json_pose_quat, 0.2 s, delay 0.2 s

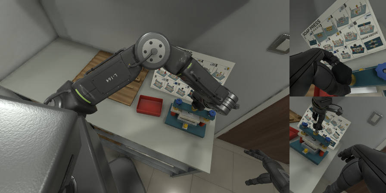R 543 -190 250, -10 27 -96, 72 68 12, 81, tips 13 -10 103, 18 89 104, 3 90 105, -11 90 102, -24 88 86. L 589 99 205, 0 0 -100, -42 -91 0, 50, tips 13 -7 105, 20 -70 105, 5 -70 105, -8 -33 56, -18 -33 50. Base. Camera 187 -57 753, 29 47 -83, 88 -47 4
{"right": {"position": [0.543, -0.190, 0.250], "rotation": [0.097, -0.383, -0.913, -0.105], "gripper": 0.081, "thumb": [0.013, -0.010, 0.103], "index": [0.018, 0.089, 0.104], "middle": [0.003, 0.090, 0.105], "ring": [-0.011, 0.090, 0.102], "little": [-0.024, 0.088, 0.086]}, "left": {"position": [0.589, 0.099, 0.205], "rotation": [0.002, -0.977, 0.213, 0.002], "gripper": 0.050, "thumb": [0.013, -0.007, 0.105], "index": [0.020, -0.070, 0.105], "middle": [0.005, -0.070, 0.105], "ring": [-0.008, -0.033, 0.056], "little": [-0.018, -0.033, 0.050]}, "base": [0.000, 0.000, 0.000]}

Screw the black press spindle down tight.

{"right": {"position": [0.542, -0.189, 0.250], "rotation": [0.097, -0.383, -0.913, -0.104]}, "left": {"position": [0.588, 0.099, 0.205], "rotation": [0.001, -0.787, 0.616, 0.002], "gripper": 0.033, "thumb": [0.012, -0.017, 0.104], "index": [0.019, -0.063, 0.105], "middle": [0.005, -0.065, 0.104], "ring": [-0.008, -0.033, 0.054], "little": [-0.018, -0.033, 0.049]}}
